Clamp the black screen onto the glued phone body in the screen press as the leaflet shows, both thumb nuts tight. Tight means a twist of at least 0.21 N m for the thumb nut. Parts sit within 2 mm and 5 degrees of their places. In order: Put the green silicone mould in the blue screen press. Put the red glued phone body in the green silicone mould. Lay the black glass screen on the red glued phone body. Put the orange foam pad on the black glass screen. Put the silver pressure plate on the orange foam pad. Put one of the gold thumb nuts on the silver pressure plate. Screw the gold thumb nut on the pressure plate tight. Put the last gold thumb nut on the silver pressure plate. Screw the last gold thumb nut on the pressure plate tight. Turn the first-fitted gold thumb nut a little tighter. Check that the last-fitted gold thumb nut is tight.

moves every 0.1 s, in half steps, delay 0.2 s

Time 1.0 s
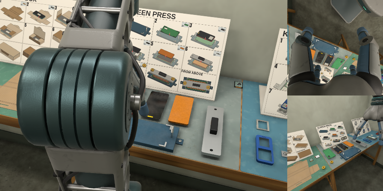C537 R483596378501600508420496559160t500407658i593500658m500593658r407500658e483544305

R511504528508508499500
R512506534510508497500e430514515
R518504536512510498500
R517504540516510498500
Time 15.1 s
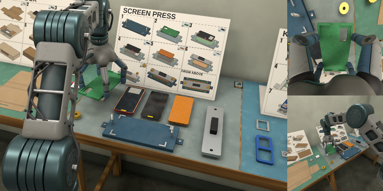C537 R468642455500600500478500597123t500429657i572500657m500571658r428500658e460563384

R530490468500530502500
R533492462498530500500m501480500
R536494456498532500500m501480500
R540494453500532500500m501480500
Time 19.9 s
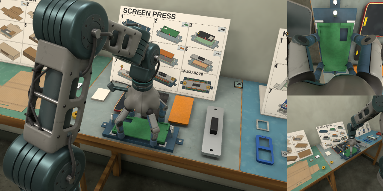C537 R501656414500600500588500548123t500429657i572500658m500571658r428500658e471550362

Rt500510501i483499501m503485501r513499501
R500502498t500507501i488499501m502489501r509499501
Rt500503500i496500500m501496500r503500500
Rt500499500i502500500m500502500r499500500
Rt500497500i504500500m500504500r497500500
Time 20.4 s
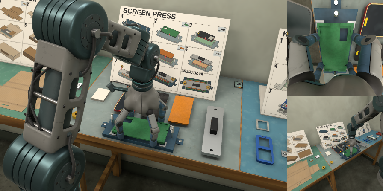C537 R501656413500600500587500548124t500429658i572500658m500572658r428500658e471550362

R500500500t500497500r497500500
hold
Rt500493500i506500500m500506500r493500500
Rt500492500i508500500m500508500r492500500
Rt500494500i506500500r494500500
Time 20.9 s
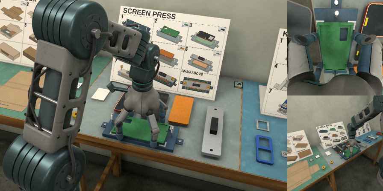C537 R501656413500600500588500548131t500425657i576500658m500575658r424500658e471550362

Rt500498500i502500500m500502500r498500500
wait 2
R502500502t500505500i496500500m500496500r504500500
R501500504t500511500i490500500m500490500r510500500
Rt500502500i499500500m500499500r501500500
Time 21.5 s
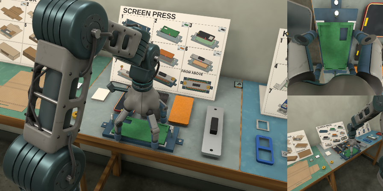C537 R501656413500600500587500548144t500418658i582500658m500581658r418500658e471550362

Rt500503501i495500501m500495501r505500501
Rt500503500i494500500m500495500r505500500
hold
Rr505500500
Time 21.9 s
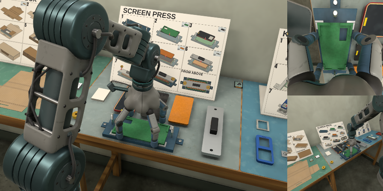C537 R501656414500600500588500548133t500424658i576500658m500576658r423500658e471550362

Rt500502500m500497500r504500500
hold
hold
R502500500
hold
hold
R504498499
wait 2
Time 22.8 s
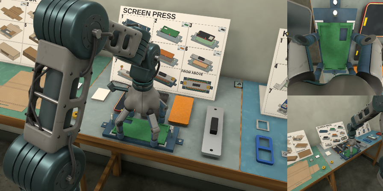C537 R501656414500600500588500548126t500427657i573500658m500572658r426500658e471550362

R502500500m500499500
Rt500501500i499500500r501500500
Rt500499500i501500500m500501500r499500500
Rt500496500i504500500m500504500r496500500
Rt500494500i506500500m500506500r494500500
Rt500494500m500507500r494500500
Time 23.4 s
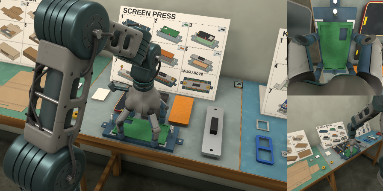C537 R502656414500600500588500548128t500426657i574500658m500573658r425500658e471550362

Rt500497500r497500500
hold
hold
hold
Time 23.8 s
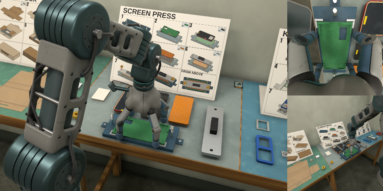C537 R502655414500600500588500548140t500420658i579500658m500579658r420500658e471550362

R500484500
R500470500
R500464500
R500466500
R498466500500496500500
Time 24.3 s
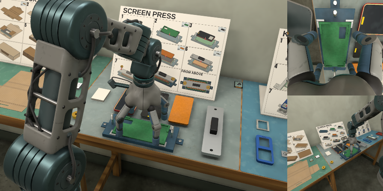C537 R502650414500600500588500548140t500420658i579500658m500579658r420500658e470549360

R500466502500488500500
R501470504498482500500
R503476508498478500500
R500484512500474500500
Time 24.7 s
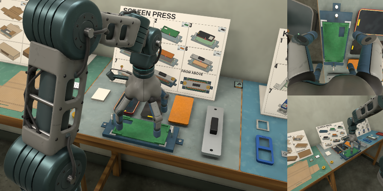C537 R502643414500600500583500555140t500420658i579500658m500579658r420500658e469548358

R500490516500472500500m500501500
R497494524500468500500t500504501i494500501m500496501r505500501
R496496530500464500500t500502500i499500500m500498500r502500500
R495496526500468500500t500503501i495500501m500496501r505500501
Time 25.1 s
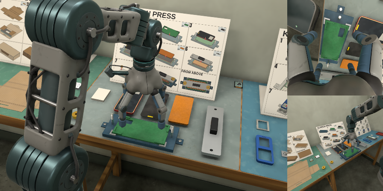C537 R502641418500600500570500572139t500421658i578500658m500579658r421500658e470548359

R495496522500476500500t500500499i501500499m500500499r500500499
R495498522500478500500t500502500i496500500m500498500r504500500
R495500522500478500500t500500499i501500499m500500499r499500499
R493500521500480500500
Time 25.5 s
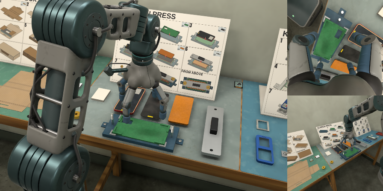C537 R501640424500600500551500586133t500424658i575500658m500576658r425500658e471550362

R493500521500480500500i502500500r499500500
R493500523502478500500
R495500524502478500500t500501500i498500500r501500500
R492498529500472500500i499500500m500499500
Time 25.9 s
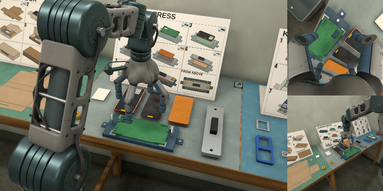C537 R499640428500600500539500592134t500424657i576500657m500576658r424500658e472551366

R489500537500466500500m500499500
R487502543500462500500t500505501i495500501m500494501r505500501
R484504544500462500500t500502500i498500500m500497500r502500500
R482506546500462500500t500504501i495500501m500496501r505500501
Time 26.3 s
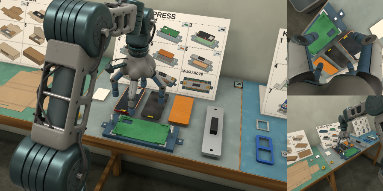C537 R497640435500600500516500599131t500425657i575500658m500575658r425500658e472554371

R482508548502462500500t500501500i499500500m500499500r501500500
R482510548502464500500t500503500i496500500m500496500r504500500
R482510544500466500500t500500499i500500499m500500499r500500499
R483512540500468500500t500502500i496500500m500497500r503500500
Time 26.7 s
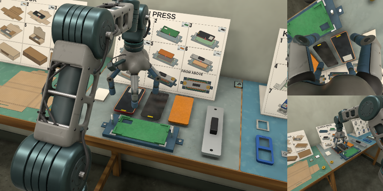C537 R494642446500600500487500599124t500429658i571500658m500571658r429500658e473560379

R488512535502472500500t500499500i502500500m500501500r499500500
R493514525502476500500m500501500r499500500
R496516518502478500500
R499518512502482500500
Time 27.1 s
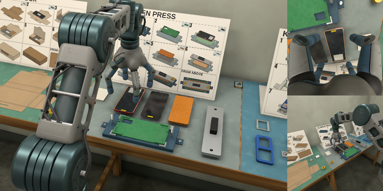C537 R491644453500600500466500594122t500429658i571500658m500571658r430500658e473566385

R499522508500484500500
R499524506500488500500
R500526504500490500500
R500516500
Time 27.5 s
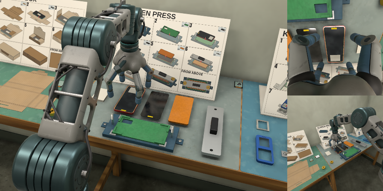C537 R490649455500600500455500589123t500429658i572500658m500571658r429500658e473569387

hold
hold
hold
hold
hold
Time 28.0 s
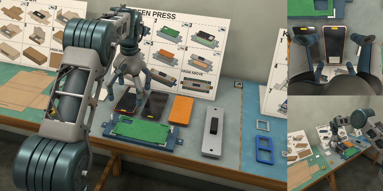C537 R490651455500600500453500588123t500429658i572500658m500571658r429500658e473570387

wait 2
R502508500t500502500i498500500m500499500r501500500
R502518498500502500500t500503500i496500500m500496500r505500500
R502520498t500501500i498500500m500499500r501500500
R502518500t500503500i496500500m500495500r505500500
R500516500t500499500i501500500m500501500r499500500
R500516500
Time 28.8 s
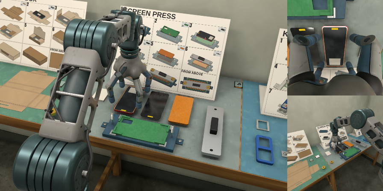C537 R491654455500600500454500589119t500431658i569500658m500569658r431500658e474571388

R500512500t500499500
R500510500
hold
hold
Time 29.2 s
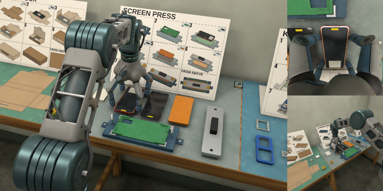C537 R491658455500600500454500589120t500430658i570500658m500570658r431500658e474571388

hold
Rt500511500i489500500m500489500r511500500
hold
Rt500499500i497500500m500497500r502500500
Rt500502500i496500500m500496500r504500500
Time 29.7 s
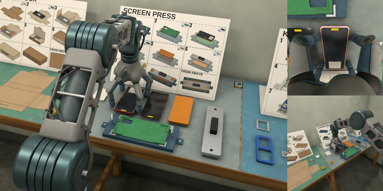C537 R491658455500600500454500589111t500436658i566500658m500565658r435500658e474571388

Rt500507500i489500500m500489500r511500500
Rt500512499i484500499m500484499r517500499
Rt500510499
Rm500485499
hold
hold
Rt500504500i493500500m500493500r507500500
Rt500500501i501500500m500501500r501500500
Rt500498500i502500500m500502500r498500500
Rt500496500i504500500m500504500r496500500
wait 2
R500498498i501500500m500501500
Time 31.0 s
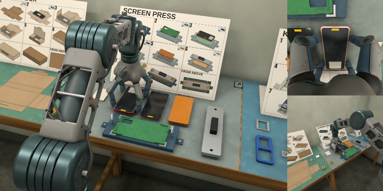C537 R491658455500600500454500589114t500434657i567500658m500567658r434500658e474571388

R500496498t500499500
R502496500
hold
R500500500
hold
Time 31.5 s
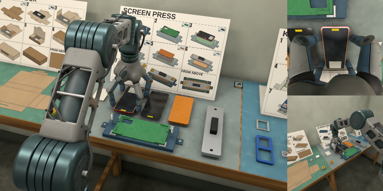C537 R491657455500600500454500589115t500433658i567500658m500567658r434500658e474571388

hold
Rt500505500i496500500m500496500r504500500
hold
Rt500505500
Rt500501500i501500500m500501500r499500500
Rt500503500i495500500m500495500r505500500
Rt500507500i490500500m500490500r510500500
Rt500509499i486500499m500486499r514500499
Rr512500499
hold
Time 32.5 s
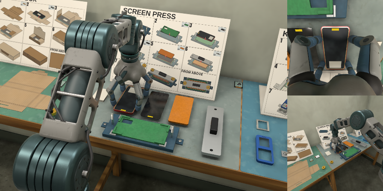C537 R491657455500600500454500589105t500438657i563500658m500563658r438500658e474571388

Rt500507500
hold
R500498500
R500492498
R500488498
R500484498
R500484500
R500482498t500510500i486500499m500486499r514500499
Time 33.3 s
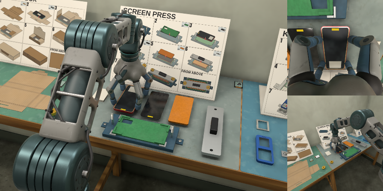C537 R491655455500600500454500589102t500440657i561500658m500561658r440500658e474570388

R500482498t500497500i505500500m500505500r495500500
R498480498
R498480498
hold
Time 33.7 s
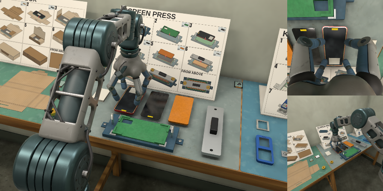C537 R491651454500600500454500589093t500443657i555500657m500555657r445500657e473569387

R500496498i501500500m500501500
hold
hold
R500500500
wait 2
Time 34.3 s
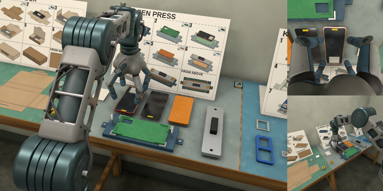C537 R490650454500600500454500589098t500441657i559500657m500559657r441500657e473568386

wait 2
R500506502t500495500i504500500m500504500r495500500
R501512504500502500500t500490500i510500500m500510500r490500500
R501516504
R502516500
R500516498
